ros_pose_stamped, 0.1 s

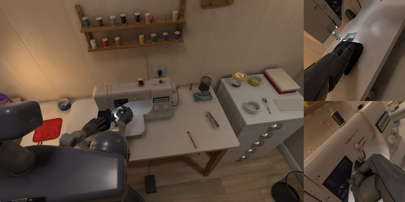R 487 -204 928, 90 36 -24, 37 -93 0, 0, tips 21 44 80, 17 48 125, 6 43 75, -10 40 66, -23 39 60. L 401 -20 791, 20 -5 -98, -84 51 -20, 31, tips 56 -104 74, 27 -144 96, 5 -155 100, -18 -145 97, -39 -123 85. Base. Camera -172 -343 1749, 64 -5 -77, -12 -99 -4
right_pose: {position: {x: 0.4871, y: -0.2045, z: 0.9282}, orientation: {x: -0.773, y: -0.147, z: -0.606, w: 0.115}}
right_gripper: {position: 0.0000}
right_thumb: {thumb_x: 0.0212, thumb_y: 0.0443, thumb_z: 0.0802}
right_index: {index_x: 0.0174, index_y: 0.0484, index_z: 0.1248}
right_middle: {middle_x: 0.0062, middle_y: 0.0433, middle_z: 0.0746}
right_ring: {ring_x: -0.0101, ring_y: 0.0399, ring_z: 0.0660}
right_little: {little_x: -0.0225, little_y: 0.0387, little_z: 0.0597}
left_pose: {position: {x: 0.4009, y: -0.0205, z: 0.7907}, orientation: {x: -0.489, y: 0.866, z: -0.072, w: 0.072}}
left_gripper: {position: 0.0308}
left_thumb: {thumb_x: 0.0558, thumb_y: -0.1040, thumb_z: 0.0743}
left_index: {index_x: 0.0267, index_y: -0.1444, index_z: 0.0958}
left_middle: {middle_x: 0.0046, middle_y: -0.1551, middle_z: 0.0995}
left_ring: {ring_x: -0.0177, ring_y: -0.1449, ring_z: 0.0974}
left_little: {little_x: -0.0395, little_y: -0.1228, little_z: 0.0850}
base: {forward: 0.0000, left: 0.0000, turn_left: 0.000}

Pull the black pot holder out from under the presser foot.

right_pose: {position: {x: 0.4873, y: -0.2044, z: 0.9282}, orientation: {x: -0.774, y: -0.147, z: -0.606, w: 0.115}}
right_thumb: {thumb_x: 0.0212, thumb_y: 0.0444, thumb_z: 0.0802}
right_index: {index_x: 0.0174, index_y: 0.0484, index_z: 0.1250}
right_middle: {middle_x: 0.0060, middle_y: 0.0433, middle_z: 0.0754}
right_ring: {ring_x: -0.0102, ring_y: 0.0399, ring_z: 0.0659}
right_little: {little_x: -0.0225, little_y: 0.0387, little_z: 0.0596}
left_pose: {position: {x: 0.4005, y: -0.0106, z: 0.7883}, orientation: {x: -0.490, y: 0.866, z: -0.067, w: 0.069}}
left_gripper: {position: 0.0274}
left_thumb: {thumb_x: 0.0558, thumb_y: -0.1042, thumb_z: 0.0743}
left_index: {index_x: 0.0267, index_y: -0.1424, index_z: 0.0978}
left_middle: {middle_x: 0.0036, middle_y: -0.1501, middle_z: 0.1045}
left_ring: {ring_x: -0.0184, ring_y: -0.1441, ring_z: 0.0975}
left_little: {little_x: -0.0394, little_y: -0.1227, little_z: 0.0852}
